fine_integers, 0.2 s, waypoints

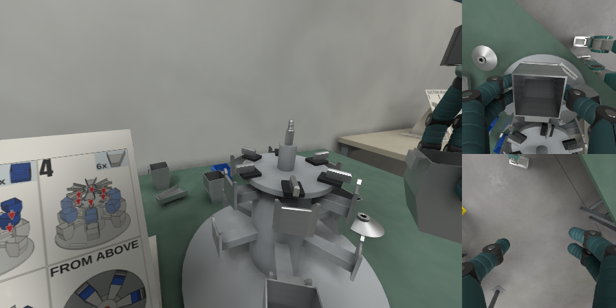R 298 -410 388, -1 0 -100, 97 26 -1, 76, tips 0 -47 145, 12 46 147, -12 46 146. L 442 -81 243, 3 0 -100, -100 7 -3, 50, tips 0 34 145, 12 -34 147, -12 -34 147. Base. Head 30 21. Camera 188 46 322, 81 47 -36, 50 -87 0
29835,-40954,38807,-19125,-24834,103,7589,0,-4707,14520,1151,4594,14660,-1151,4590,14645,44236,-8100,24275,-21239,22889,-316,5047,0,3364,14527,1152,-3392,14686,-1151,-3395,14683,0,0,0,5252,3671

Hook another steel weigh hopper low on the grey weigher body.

29821,-40856,38815,-19082,-24880,109,7553,0,-4735,14521,1152,4551,14650,-1152,4621,14645,41781,-6617,17540,-20082,23909,-338,3573,0,1555,14111,1152,-1947,14432,-1151,-1950,14425,19,-13,0,5252,3671
